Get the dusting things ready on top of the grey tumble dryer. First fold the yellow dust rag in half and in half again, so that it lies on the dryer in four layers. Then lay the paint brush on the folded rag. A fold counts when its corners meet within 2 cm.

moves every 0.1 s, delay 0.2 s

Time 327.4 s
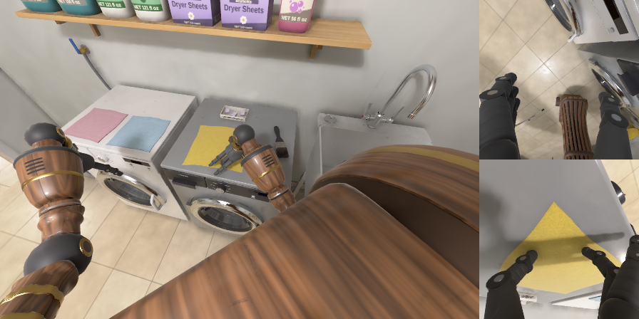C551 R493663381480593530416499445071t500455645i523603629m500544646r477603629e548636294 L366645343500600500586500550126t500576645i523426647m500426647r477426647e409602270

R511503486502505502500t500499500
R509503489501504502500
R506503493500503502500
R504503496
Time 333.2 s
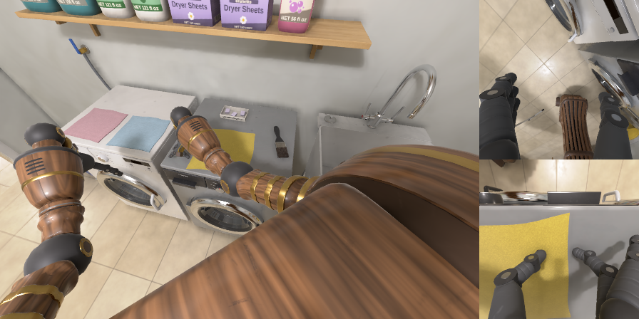C551 R446663387500600501402500517041t500470645i523603629m500529646r477603629e499605319 L366645343500600500586500550126t500576645i523426647m500426647r477426647e409603270

Rt500504500m500496500
Rt500504500m500496500
Rt500504500m500496500
Rt500505500m500496500
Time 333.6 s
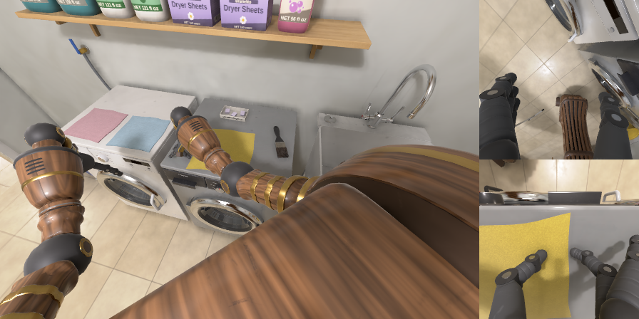C551 R446663387500600501402500517034t500471645i523603629m500524646r477603629e499605319 L366645343500600500586500550126t500576645i523426647m500426647r477426647e409603270

Rm500496500
Rm500496500
Rt500499500m500496500
Rt500499500m500496500
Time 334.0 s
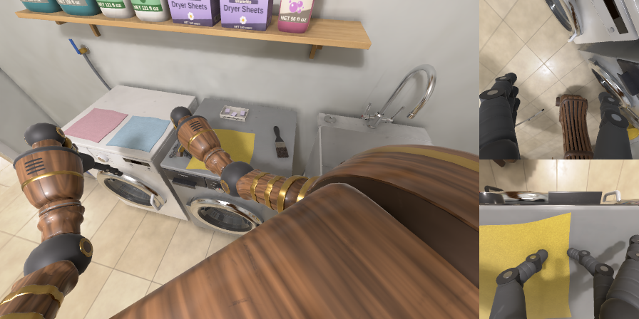C551 R446663387500600501402500517029t500473645i523603629m500519646r477603629e499605319 L366645343500600500586500550126t500576645i523426647m500426647r477426647e409603270

Rm500496500
Rm500496500
Rm500496500
Rm500496500
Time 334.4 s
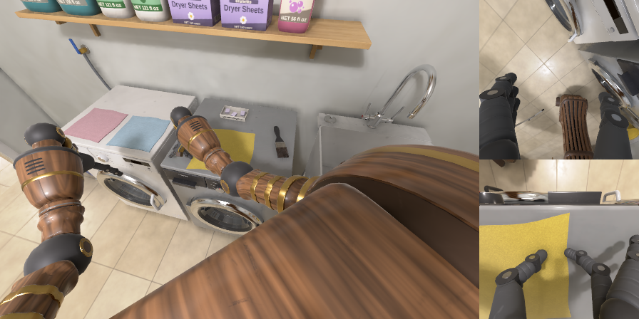C551 R446663387500600501402500517026t500471645i523603629m500515646r477603629e499604319 L366645343500600500586500550126t500576645i523426647m500426647r477426647e409603270

Rm500496500
Rm500496500
Rm500496500
Rm500496500
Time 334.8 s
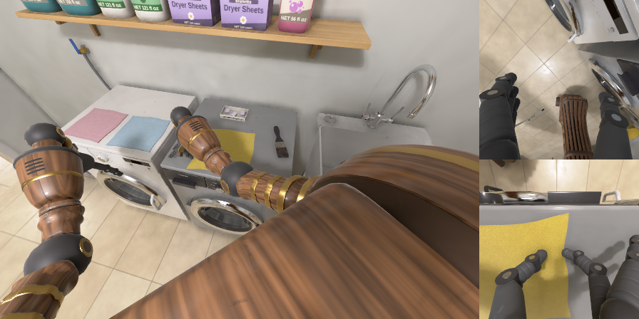C551 R446663387500600501402500517022t500471645i523603629m500511646r477603629e499605319 L366645343500600500586500550126t500576645i523426647m500426647r477426647e409603270

Rm500495500
hold
Rm500495500
Rm500495500
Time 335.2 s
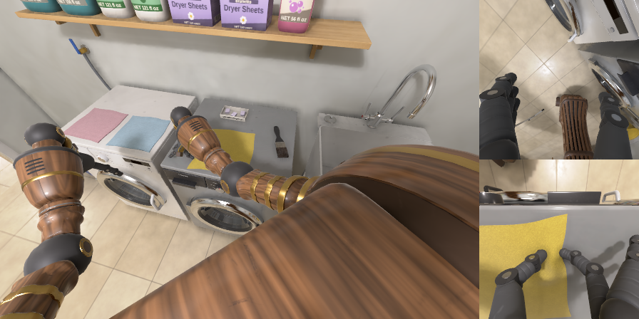C551 R446663387500600501402499517018t500471645i523603629m500507646r477603629e499605319 L366645343500600500586500550126t500576645i523426647m500426647r477426647e409603270

Rm500495500
Rt500504499m500495498
Rt500513497i500495504m500485491r500495504
Rt500521494i500494505m500475484r500494505
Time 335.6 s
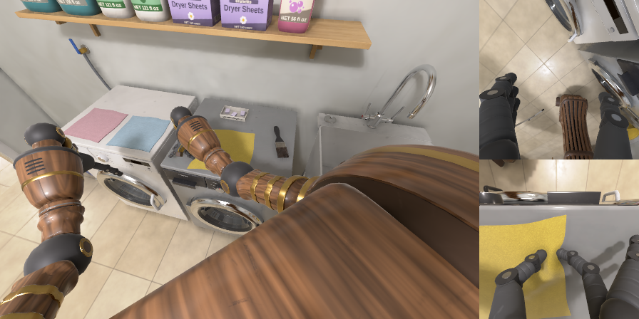C551 R446663387499600501402499517014t500471645i523603629m500502646r477603629e499605319 L366645343500600500586500550126t500576645i523426647m500426647r477426647e409603270

Rt500522493i500494505m500475483r500494505
Ri500494505m500480487r500494505
Rt500518494i500494505r500494505
Ri500493505r500493505
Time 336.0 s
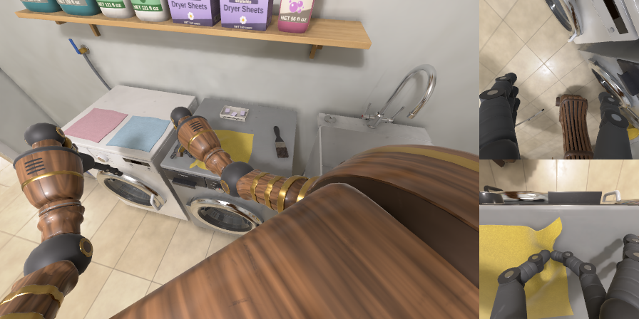C551 R446663387500600501402500517000t500477644i523596634m500494642r477596634e499605319 L366645343500600500586500550126t500576645i523426647m500426647r477426647e409603270

Rt500519493i500493504m500480486r500493504
Ri500493504r500493504
R501502499t500516495i500493504m500483490r500493504
R503498499499500501500t500514496i500493504m500486492r500493504
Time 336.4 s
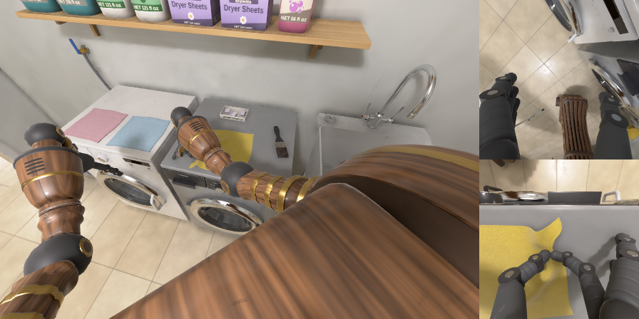C551 R446663387500600501402499517000t500477644i523588640m500493642r477588640e499605319 L366645343500600500586500550126t500576645i523426647m500426647r477426647e409603270

R508492498500500503500t500512496i500493504m500487493r500493504
R513484498501500506500t500512496i500494503m500488493
R519479496501500509500t500511497m500489494r500496502
R525475495502500512500
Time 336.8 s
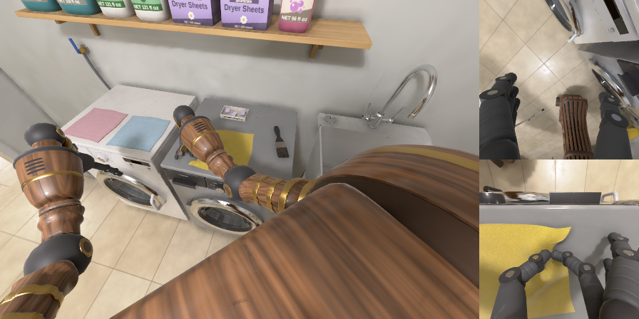C551 R449660386495600501402495517000t500477644i523580644m500494643r477580644e503610316 L366645343500600500586500550126t500576645i523426647m500426647r477426647e409602270

R530475494502500514500t500510497m500489494
R532477494502500515500i500499500
R532481495502500516500r500499500
R530484495502500516500m500489494
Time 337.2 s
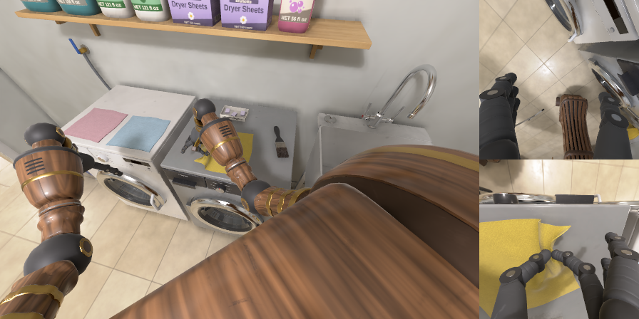C551 R461649384474596505405474517000t500479644i523578645m500495644r477578645e518622312 L366645343500600500586500550126t500576645i523426647m500426647r477426647e409602270

R525488495502500513500
R517492496501500509500
R509495498500500505500
R503498499500500502500
